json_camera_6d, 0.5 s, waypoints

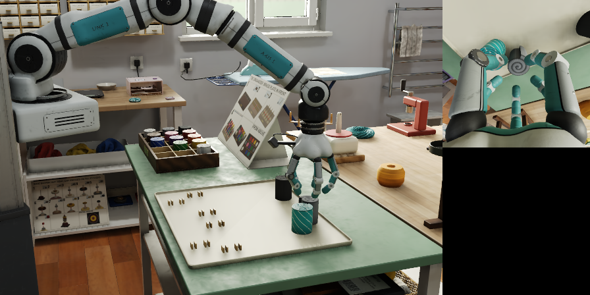R 231 103 1377, 1 96 28, 89 -14 43, 58, tips 0 -37 146, 35 -11 147, 22 30 147, -22 30 147, -35 -11 147. Base. Camera 1396, -1 -96 -28
{"arm": {"position": [0.231, 0.103, 1.377], "rotation": [-0.449, -0.250, 0.858, 0.893, -0.136, 0.428], "gripper": 0.058, "thumb": [0.000, -0.037, 0.146], "index": [0.035, -0.011, 0.147], "middle": [0.022, 0.030, 0.147], "ring": [-0.022, 0.030, 0.147], "little": [-0.035, -0.011, 0.147]}, "base": [0.000, 0.000, 0.000]}

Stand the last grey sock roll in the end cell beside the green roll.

{"arm": {"position": [0.231, 0.133, 1.391], "rotation": [-0.457, -0.249, 0.854, 0.889, -0.137, 0.436], "gripper": 0.058, "thumb": [0.000, -0.037, 0.146], "index": [0.035, -0.011, 0.147], "middle": [0.022, 0.030, 0.147], "ring": [-0.022, 0.030, 0.147], "little": [-0.035, -0.011, 0.147]}, "base": [0.000, 0.000, 0.000]}
